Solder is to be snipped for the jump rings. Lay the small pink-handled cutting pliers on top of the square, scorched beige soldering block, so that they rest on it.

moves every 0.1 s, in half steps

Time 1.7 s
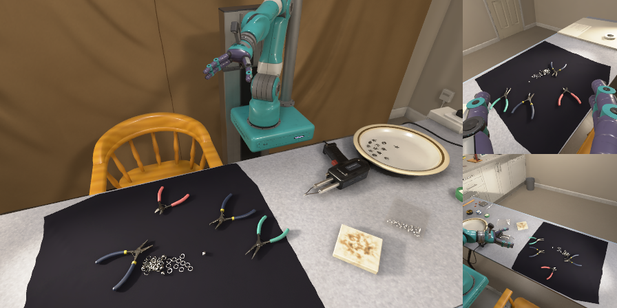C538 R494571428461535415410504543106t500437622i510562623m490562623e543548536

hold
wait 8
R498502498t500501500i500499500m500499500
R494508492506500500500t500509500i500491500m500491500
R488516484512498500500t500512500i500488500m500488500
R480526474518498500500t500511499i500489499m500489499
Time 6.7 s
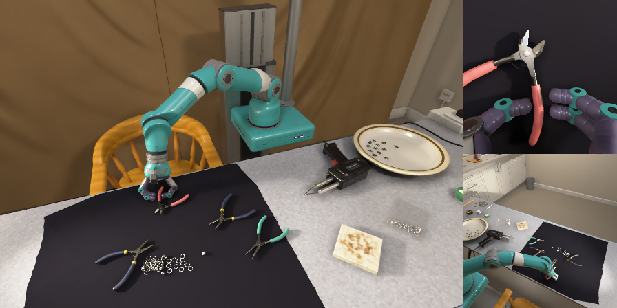C538 R438654393492595468402487486017t500484606i510516609m490516608e485583458

hold
Rt500503502i500495500m500496501
Rt500502501i500495500m500496501
Rt500502501i500495500m500496501
Rt500502501i500495500m500496501
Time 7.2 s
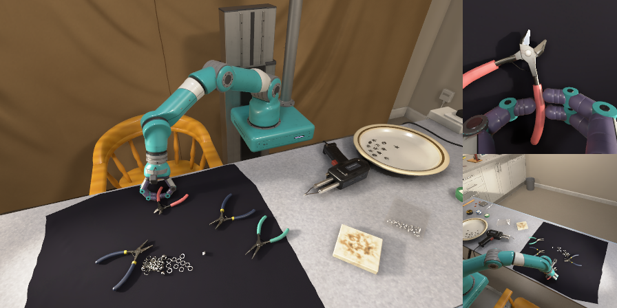C538 R438654393492595469402487486006t500489607i510509609m490511608e485584458

Rt500503501i500495500
Rt500499501i500499500m500501501
Rt500505498i500494497m500496499
Rt500511493i500490493m500491496
Rt500515490i500486491m500488494
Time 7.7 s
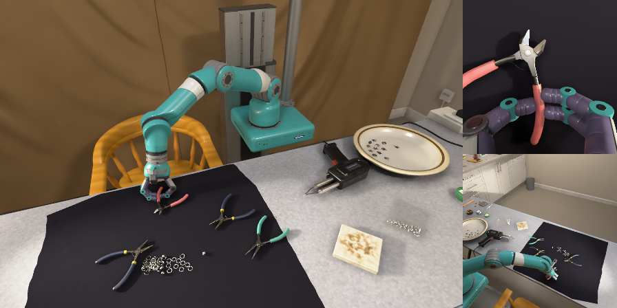C538 R438654393492595469402487486004t500489607i510507610m490509608e485584458

hold
Rm500489494
hold
hold
hold
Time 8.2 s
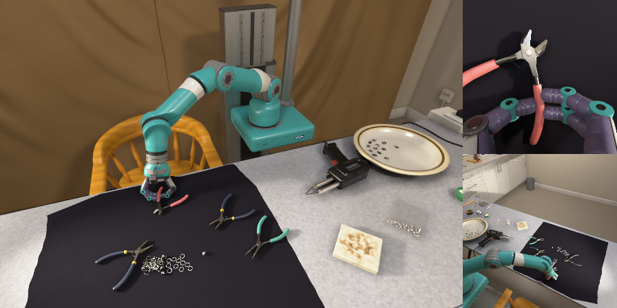C538 R438654393492595469402487486004t500490607i510508610m490508607e485584458

R500502500
R500496500
R500484498
R500470498t500514490m500489494
R502462500t500511493i500488493m500492496
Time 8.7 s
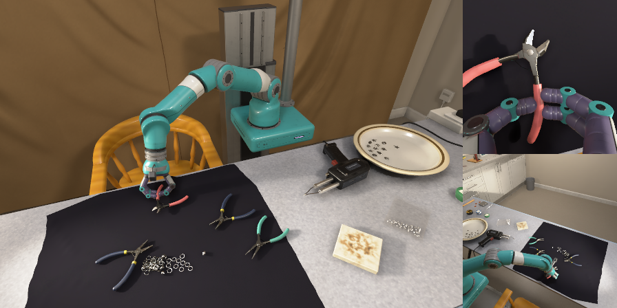C538 R438650393492595469402487486003t500490608i510507610m490507608e485583458

R500460500
R500468500
R500476500
Rt500513490i500488492m500491495
Rt500515489i500487491m500490494
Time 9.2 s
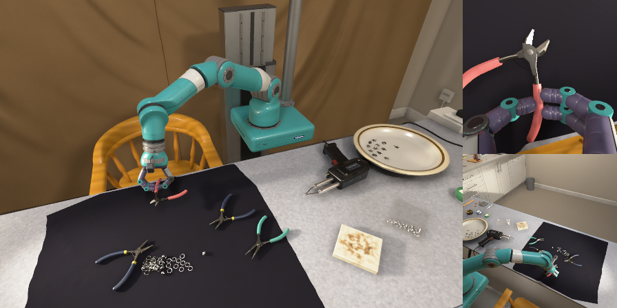C538 R438644393492595469402487486003t500489609i510507610m490507608e486581459

R500500500t500516488i500485490m500489493
hold
R502498500
R514498496
R530496492498500500500
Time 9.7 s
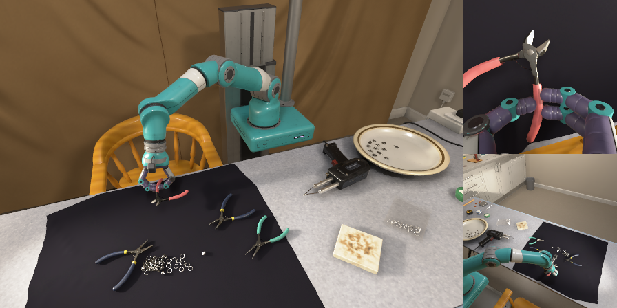C538 R440644392492595469402487486003t500490609i510507610m490507608e487580459

R552494485496500500500
R568490479496502498500
R586490473496502498500
R596490471496502498500t500515489i500486491m500490494
R602492469496502498500t500512491i500489493m500493496
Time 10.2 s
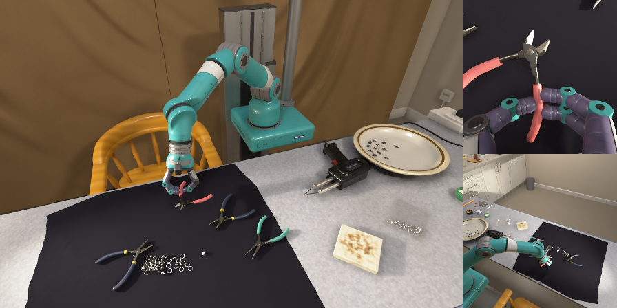C538 R460642386492593465402487488003t500490609i510507610m490507608e497570459

R602492469496502498500t500513490i500488492m500492495
R600494469496502498500t500512491i500488493
R600494469496502498500i500489494m500493496
R602496469498502498500
R602496469498502498500
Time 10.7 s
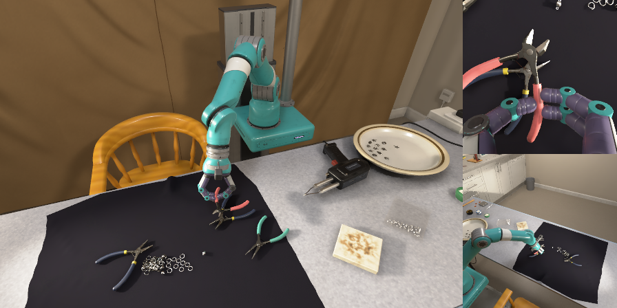C538 R486640378492592463401487490003t500490609i510507610m490507608e510565457

R602498469496502498500
R600498469496502498500
R602498469496502498500
R602498469
R602500469496500498500
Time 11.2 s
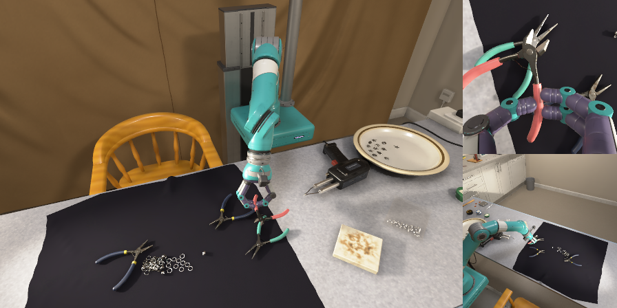C538 R512640370492591460401488492003t500490609i510507610m490507608e523565454

R600500469
R600500469496502498500i500488493m500492495
R602502469i500489493
R602502469496502498500
R602502469
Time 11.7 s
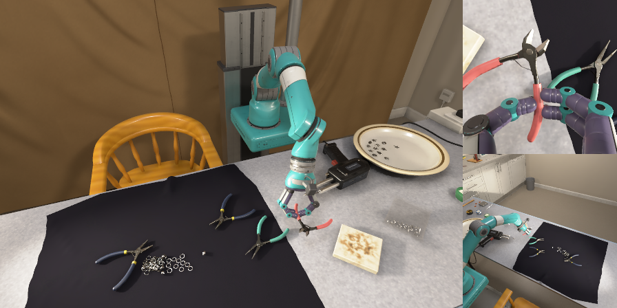C538 R536640362492591458401489494003t500490609i510507610m490507608e535571449

R600502469496500498500t500513490i500488492
R600504469496500498500t500514489i500487491m500490494
R590506473496502498500t500516488i500485490m500489493
R574506477
R554508483
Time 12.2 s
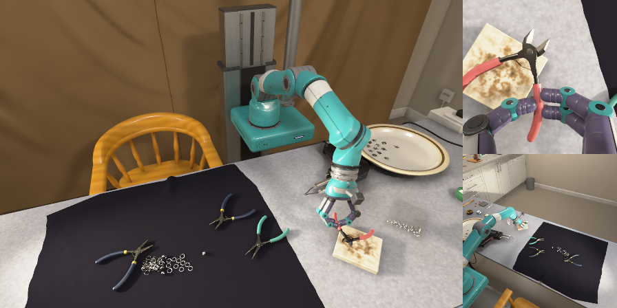C538 R561642355492590456401490496003t500490609i510507610m490507608e547584443

R536508487
R518504494
R506500498498500500500
hold
hold
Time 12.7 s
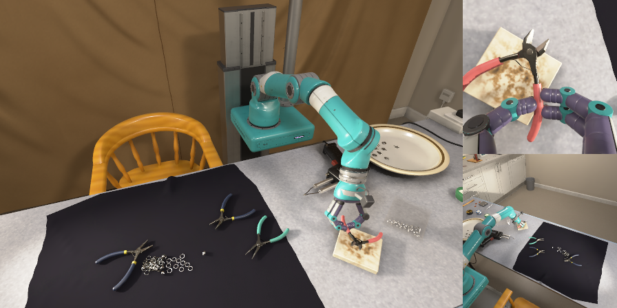C538 R565642353492589456401489496003t500490609i510507610m490507608e550589442

R502508500
R504518500
R506524502
R506524502
R504522502
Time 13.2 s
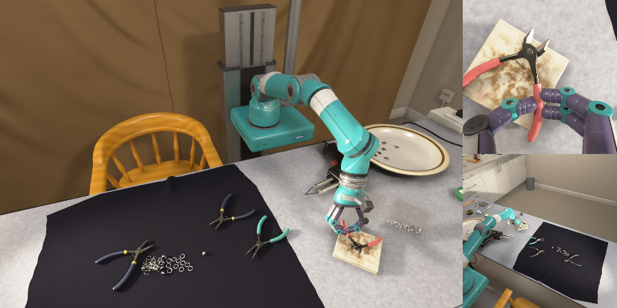C538 R566647354492589456401489496003t500490609i510507610m490507608e551589441

R502518500t500513491i500488493m500492495
R502512500t500511491i500489493m500493495
R500508500t500511492
R500506500
hold
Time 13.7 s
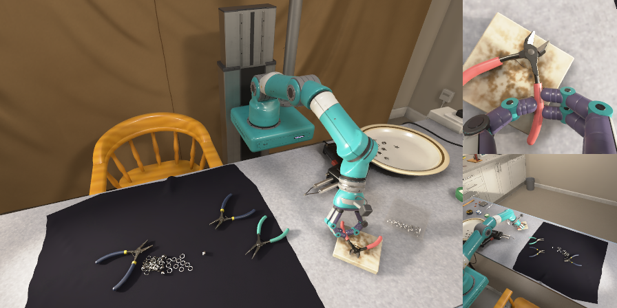C538 R566650354493589456401490496003t500490608i510507611m490507608e551590441

hold
hold
Rt500506496i500494496m500496498
Rt500501500i500499500m500499500
Rt500498500i500501500m500501500
Rt500497500i500503500m500503500
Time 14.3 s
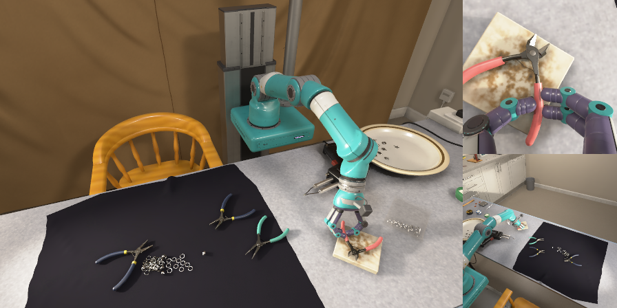C538 R566650354493589456401490496005t500489609i510508611m490508608e551590441

Rt500496500i500505500m500504500
Rt500493499i500510499m500508500
Rt500490501i500512499m500511501
Rt500492501
Rt500496500i500505499
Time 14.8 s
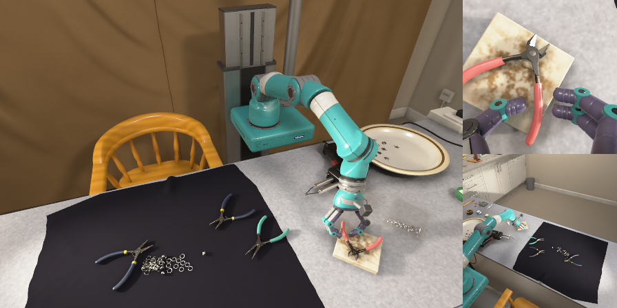C538 R566650354492589456401490496026t500479609i510520610m490519609e551590441

Rt500498500m500503500
Rt500499499
hold
R500496500
R500488500
R500472500
R500454502
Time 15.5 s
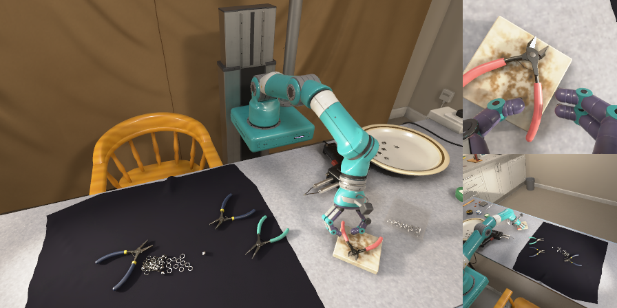C538 R566648354492589456401490496029t500478608i510521609m490521609e551590441

R502440506
R502430514
R502428516
R502430516
R502440514
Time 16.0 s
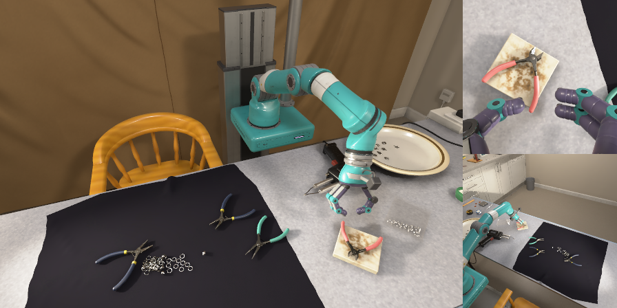C538 R566630357493589455401490496029t500478608i510521609m490521609e550582445

R502454510
R500472506
hold
hold
R500500500
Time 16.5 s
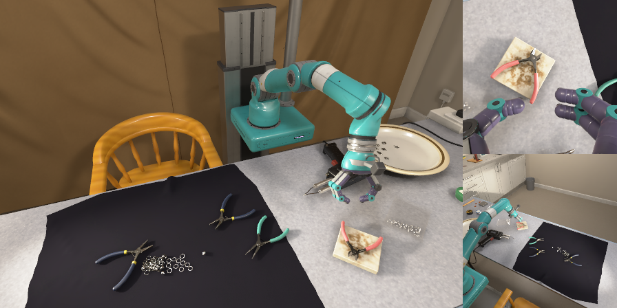C538 R567624358493589456401490496029t500478608i510521609m490521609e551581446

hold
hold
hold
hold
hold
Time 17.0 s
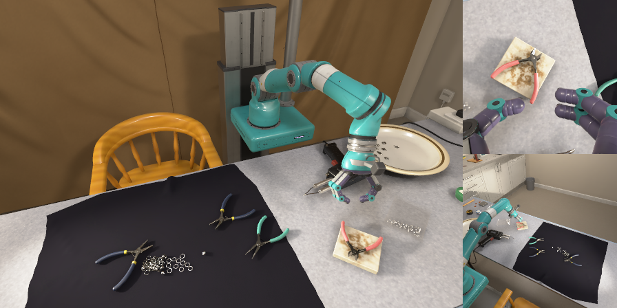C538 R567624358492589456401490496029t500478608i510521609m490521609e551581446

hold
hold
hold
hold
hold
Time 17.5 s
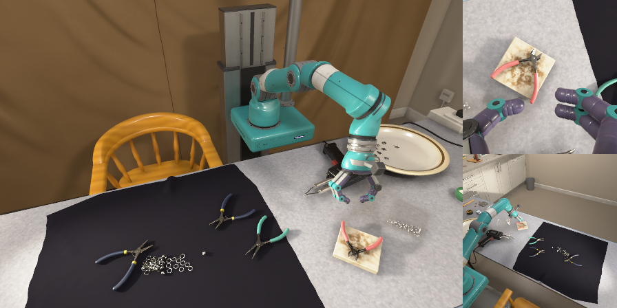C538 R567624358492589456401490496029t500478608i510521609m490521609e551581446

done
